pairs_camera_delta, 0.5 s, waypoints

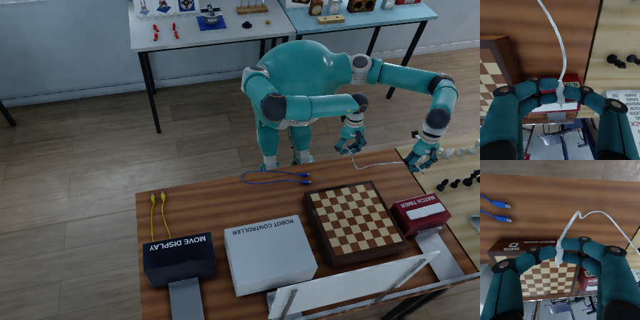R 429 -31 1339, 10 70 71, 95 -28 15, 6, tips 0 -13 129, 12 10 130, -12 10 131. L 675 36 1294, 5 75 66, 98 -15 9, 6, tips 0 13 129, 12 -10 130, -12 -10 130. Base. Camera 1178, 2 -62 -78

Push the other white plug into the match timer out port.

R: position x=+20 y=+60 z=+81 rotation rx=+4.0 ry=-4.4 rz=+3.2 grip=-6 thumb thumb_x=+0 thumb_y=+5 thumb_z=-2 index index_x=+0 index_y=-4 index_z=-2 middle middle_x=+0 middle_y=-5 middle_z=-2 | L: position x=-26 y=+71 z=+68 rotation rx=+6.6 ry=-2.1 rz=+3.0 grip=-6 thumb thumb_x=+0 thumb_y=-4 thumb_z=-3 index index_x=+0 index_y=+4 index_z=-2 middle middle_x=+0 middle_y=+4 middle_z=-2 | base forward=+0 left=+0 turn_left=+0.0
